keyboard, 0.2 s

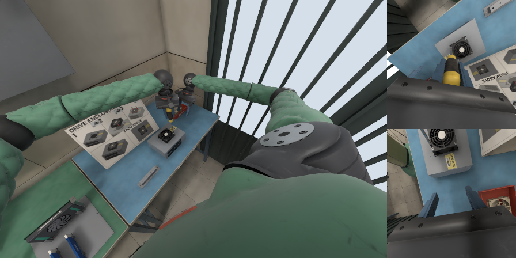R -70 602 649, -26 91 -34, -81 -1 58, 66. L -129 504 512, 0 100 -1, -98 0 -18, 29. Base. Head -38 50. Camera 766, 0 77 64, 100 0 0

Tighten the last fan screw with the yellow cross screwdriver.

L> d1 q23 j1 x29
